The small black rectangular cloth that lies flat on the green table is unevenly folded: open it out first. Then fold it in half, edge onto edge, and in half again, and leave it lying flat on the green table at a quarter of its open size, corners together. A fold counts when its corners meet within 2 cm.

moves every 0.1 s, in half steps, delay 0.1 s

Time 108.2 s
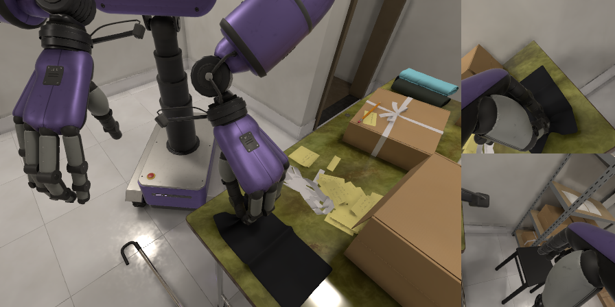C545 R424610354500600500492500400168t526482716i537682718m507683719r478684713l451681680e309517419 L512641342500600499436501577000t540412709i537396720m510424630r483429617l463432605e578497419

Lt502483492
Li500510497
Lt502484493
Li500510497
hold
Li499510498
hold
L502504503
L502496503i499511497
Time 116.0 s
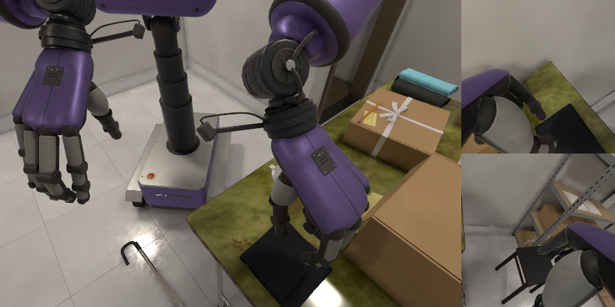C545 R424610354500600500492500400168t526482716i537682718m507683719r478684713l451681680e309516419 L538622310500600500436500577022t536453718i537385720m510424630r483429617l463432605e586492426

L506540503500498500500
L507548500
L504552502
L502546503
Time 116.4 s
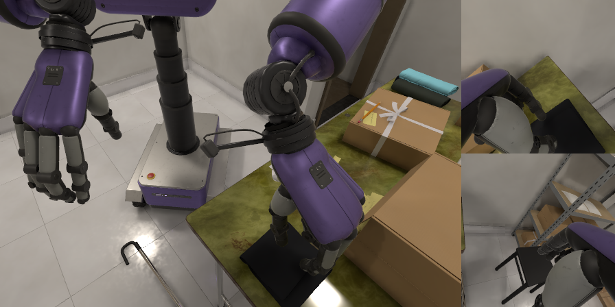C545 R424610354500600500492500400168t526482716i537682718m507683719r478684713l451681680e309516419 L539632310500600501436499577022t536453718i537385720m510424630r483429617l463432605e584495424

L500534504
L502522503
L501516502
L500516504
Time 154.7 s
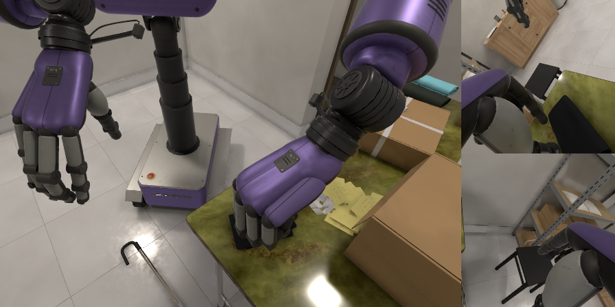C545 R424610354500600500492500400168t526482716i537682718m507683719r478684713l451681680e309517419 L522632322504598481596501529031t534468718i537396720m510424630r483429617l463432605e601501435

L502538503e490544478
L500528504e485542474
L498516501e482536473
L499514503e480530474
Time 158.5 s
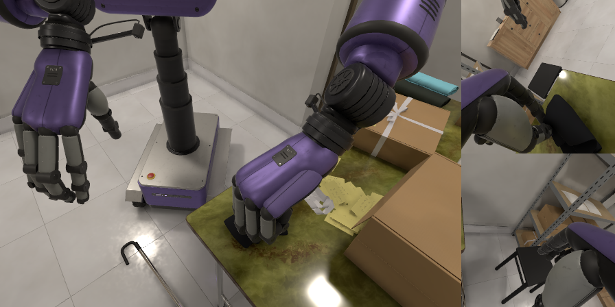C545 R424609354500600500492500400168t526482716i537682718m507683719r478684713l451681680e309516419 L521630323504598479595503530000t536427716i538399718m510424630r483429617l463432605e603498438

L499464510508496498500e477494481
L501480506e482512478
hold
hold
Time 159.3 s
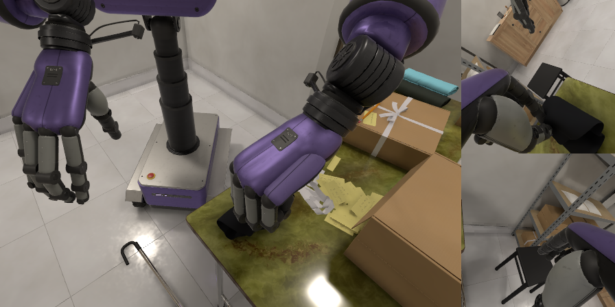C545 R424610354500600500492500400168t526482716i537682718m507683719r478684713l451681680e309516419 L521622325506599484594500534000t536427716i538399718m510424630r483429617l463432605e602492439

hold
hold
hold
L498480504503492501500
L495458508504484502500e484490489
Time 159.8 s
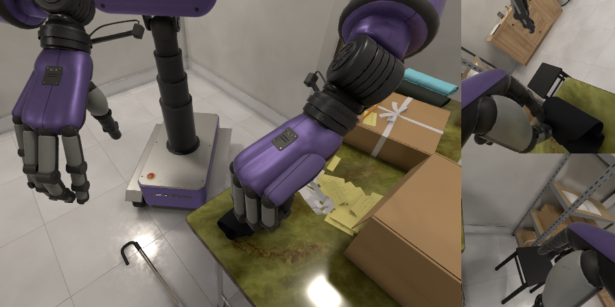C545 R424610354500600500492500400168t526482716i537682718m507683719r478684713l451681680e309516419 L521622325506599484594500534000t536427716i538399718m510424630r483429617l463432605e602492439

L493432509506476503500e484476496
L494422513511470503500e478462499
L492428514512468505500e477460500
L492442521512468505500e478466499
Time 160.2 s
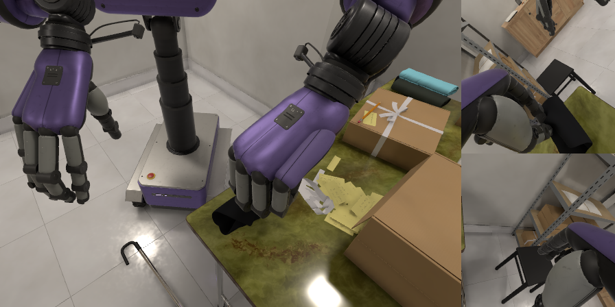C545 R424610354500600500492500400168t526482716i537682718m507683719r478684713l451681680e309516419 L519608327504599491585501552000t536427716i538399718m510424630r483429617l463432605e602483444

L493456527510468506500e481470499
L494464529509470504500e480472498
L496474525506478503500e481486491
L498486517505488501500e483500482
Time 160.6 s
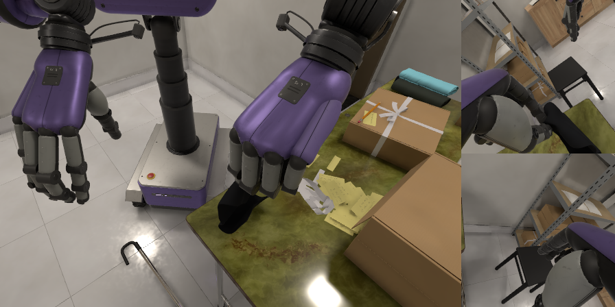C545 R424610354500600500492500400168t526482716i537682718m507683719r478684713l451681680e309516419 L517599333500600498570501571000t536427716i538399718m510424630r483429617l463432605e601473450

L499494510504496500500e485512474
Le486520469
L499498503
hold
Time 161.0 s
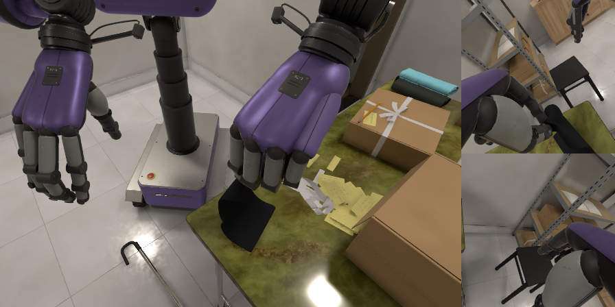C545 R424610354500600500492500400168t526482716i537682718m507683719r478684713l451681680e309516419 L517598334499600500568500574000t535427716i538399718m510424630r483429617l463432605e600470452

hold
L504486500500498500500
L510470497499496498500
L518448492499492498500
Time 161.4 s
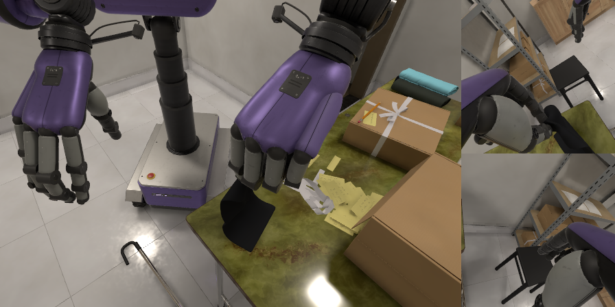C545 R424610354500600500492500400168t526482716i537682718m507683719r478684713l451681680e309517419 L518597334500600500567500574000t535427716i538399718m510424630r483429617l463432605e600470452

L523434489500490500500
L529426483500490500500
L533430481502488499500
L540438474502490499500e482498481
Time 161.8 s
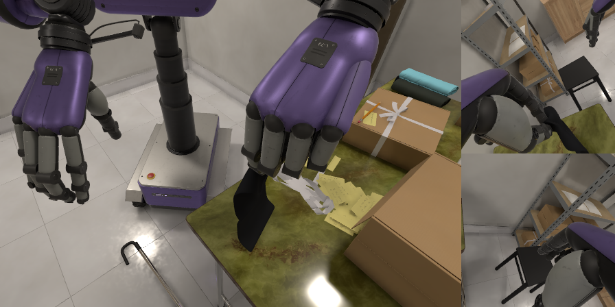C545 R424610354500600500492500400168t526482716i537682718m507683719r478684713l451681680e309516419 L523584330499600499562501579000t535427716i538399718m510424630r483429617l463432605e601466456

L546448468501494497500
L557460462
L560472460
L553482464
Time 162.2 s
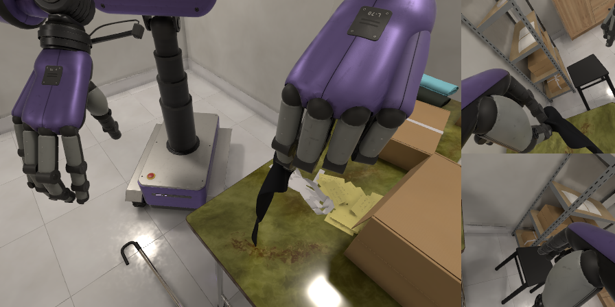C545 R424610354500600500492500400168t526482716i537682718m507683719r478684713l451681680e309517419 L534574323500600500559500581000t535427716i538399718m510424630r483429617l463432605e602465458

L544486472
L531488482
L519492489
hold
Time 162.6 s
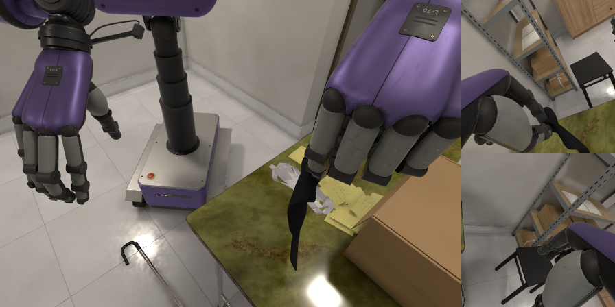C545 R424610354500600500492500400168t526482716i537682718m507683719r478684713l451681680e309517419 L542571316500600501559500581000t535427716i538399718m510424630r483429617l463432605e604471456

L501498502
L500496504
hold
hold
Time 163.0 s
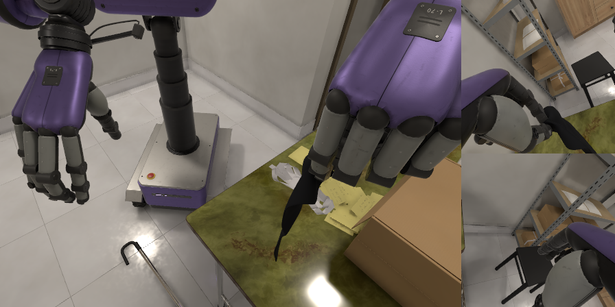C545 R424610354500600500492500400168t526482716i537682718m507683719r478684713l451681680e309517419 L543571316500600500559500581000t535427716i538399718m510424630r483429617l463432605e604471456

hold
hold
hold
hold
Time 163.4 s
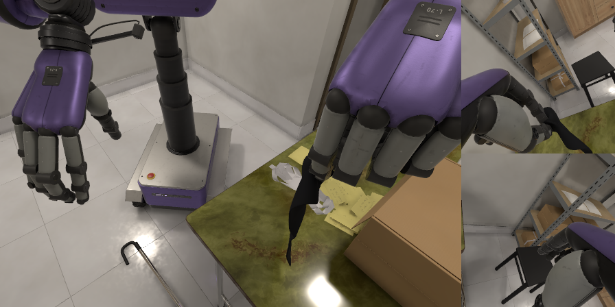C545 R424610354500600500492500400168t526482716i537682718m507683719r478684713l451681680e309517419 L543571316500600500559500581000t535427716i538399718m510424630r483429617l463432605e604471456

hold
hold
hold
hold
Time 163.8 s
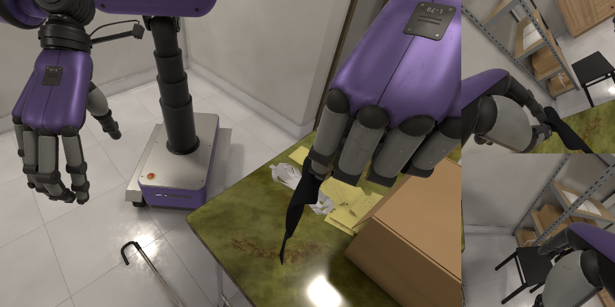C545 R424610354500600500492500400168t526482716i537682718m507683719r478684713l451681680e309517419 L543571316500600500559500581000t535427716i538399718m510424630r483429617l463432605e604471456

hold
hold
hold
hold
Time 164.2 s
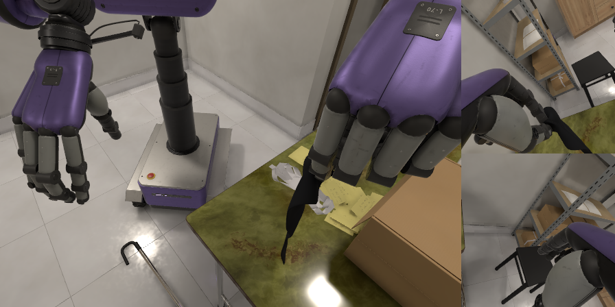C545 R424610354500600500492500400168t526482716i537682718m507683719r478684713l451681680e309517419 L543571316500600500559500581000t535427716i538399718m510424630r483429617l463432605e604471456

hold
hold
hold
hold
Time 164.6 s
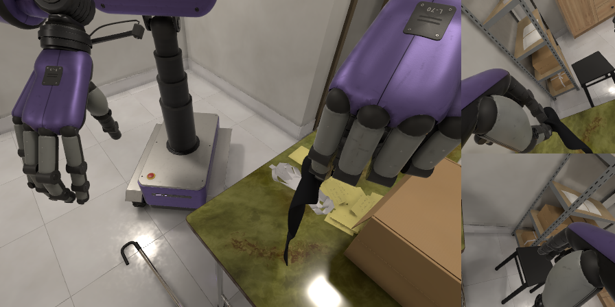C545 R424610354500600500492500400168t526482716i537682718m507683719r478684713l451681680e309517419 L543571316500600500559500581000t535427716i538399718m510424630r483429617l463432605e604471456

hold
hold
hold
hold
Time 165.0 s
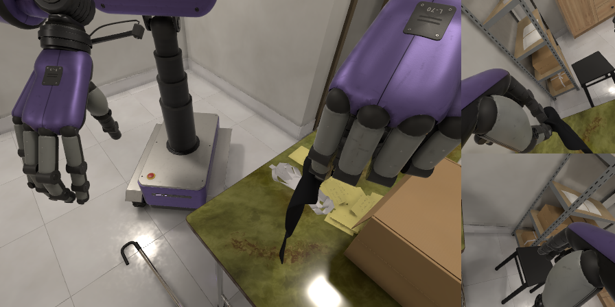C545 R424610354500600500492500400168t526482716i537682718m507683719r478684713l451681680e309517419 L543571316500600500559500581000t535427716i538399718m510424630r483429617l463432605e604471456

hold
hold
hold
hold
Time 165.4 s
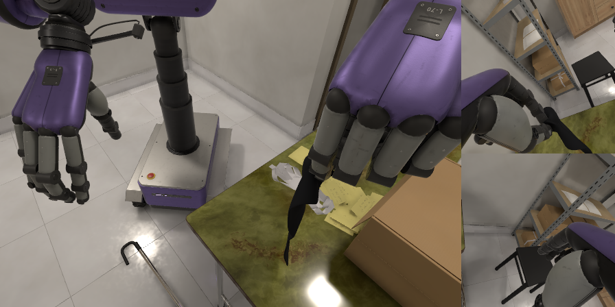C545 R424610354500600500492500400168t526482716i537682718m507683719r478684713l451681680e309517419 L543571316500600500559500581000t535427716i538399718m510424630r483429617l463432605e604471456

hold
hold
L504502500500504500500
L511506496500508500500
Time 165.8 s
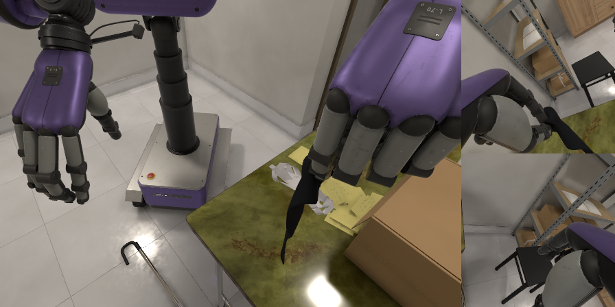C545 R424610354500600500492500400168t526482716i537682718m507683719r478684713l451681680e309517419 L543571316500600500559500581000t535427716i538399718m510424630r483429617l463432605e604471456

L523514491500514500500
L527520487499520503500
L527526487499524503500
L521532492501524502500
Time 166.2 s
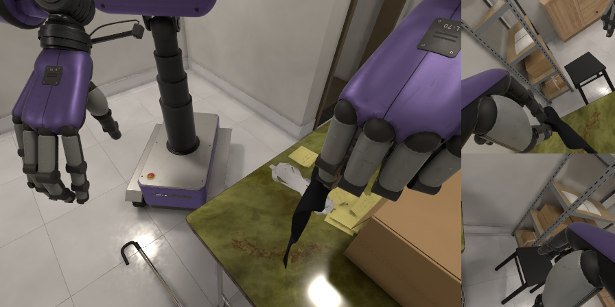C545 R424610354500600500492500400168t526482716i537682718m507683719r478684713l451681680e309517419 L547574313500600500569500572000t535427716i538399718m510424630r483429617l463432605e606478452

L505534501500514500500
L492534510
L486532515
L482530517
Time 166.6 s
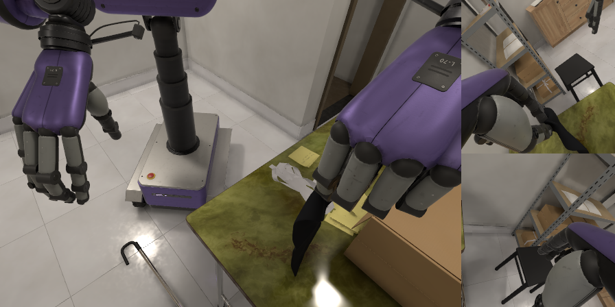C545 R424610354500600500492500400168t526482716i537682718m507683719r478684713l451681680e309517419 L548582313500600501575499566000t536427716i538399718m510424630r483429617l463432605e607486448

L475526521e484508477
L468524528e482504478
L459522533e483504480
L458524534e482504478
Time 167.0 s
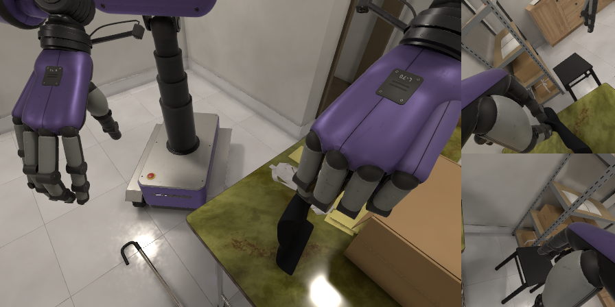C545 R424610354500600500492500400168t526482716i537682718m507683719r478684713l451681680e309516419 L542589317500600500575500566000t536427716i538399718m510424630r483429617l463432605e607485449

L459526533e483508475
L459528536e482508473
L459528536e479506473
L458526534e478506471
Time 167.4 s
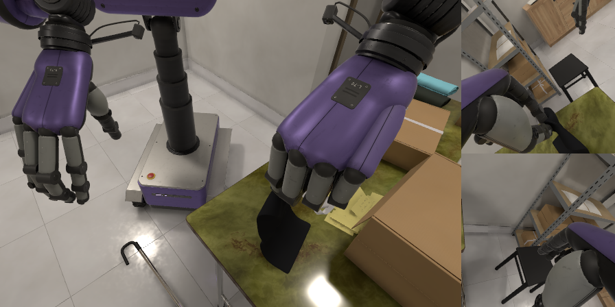C545 R424610354500600500492500400168t526482716i537682718m507683719r478684713l451681680e309517419 L532596324501600500575499566000t536427716i538399718m510424630r483429617l463432605e607483450

L458526534e477508469
L457528533e476508468
L458528534e473506465
L458526534e474506467
